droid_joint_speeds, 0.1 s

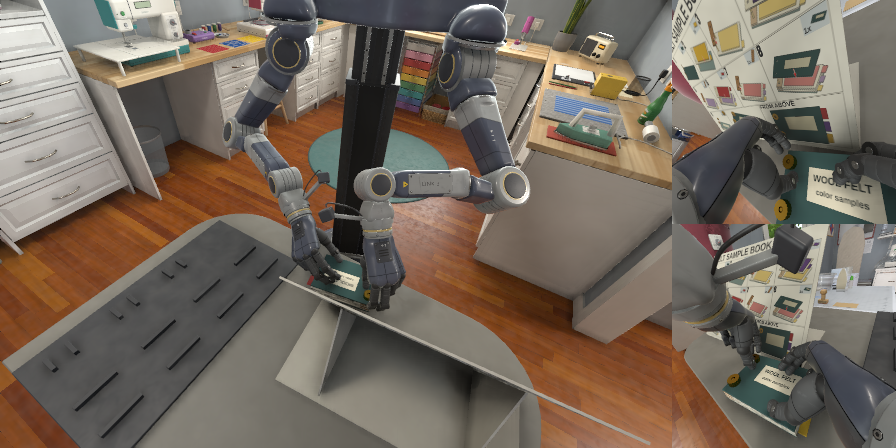R joints 85 30 -121 107 22 -29 57, 442 -25 42, 13 70 -70, 99 -5 13, 46, tips 16 16 124, 24 77 125, 6 77 126, -10 40 66, -21 39 59. L joints 21 52 -86 92 15 -94 88, 499 59 42, 0 0 -100, -93 -38 0, 34, tips 15 -22 124, 24 -72 125, 6 -72 125, -10 -40 66, -21 -39 60. Torso joints 522. Base. Camera 883 -4 597, -73 -5 -69, -13 99 7

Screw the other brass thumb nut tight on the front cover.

[0.00, 0.00, 0.00, 0.00, 0.01, 0.00, 0.00, 0.67, 0.000, 0.000, 0.000, 0.000, 0.000, 0.000, 0.000, -0.008, -0.011, 0.000, 0.000, 0.000, 0.000, 0.000, 0.000, -0.01, -0.01, 0.00, -0.02, -0.01, 0.01, 0.00, 0.78, 0.000, -0.051, 0.000, 0.000, 0.055, 0.000, 0.000, 0.055, 0.000, 0.000, 0.000, 0.000, 0.000, 0.000, 0.000, 0.000, 0.000, 0.000, 0.00]
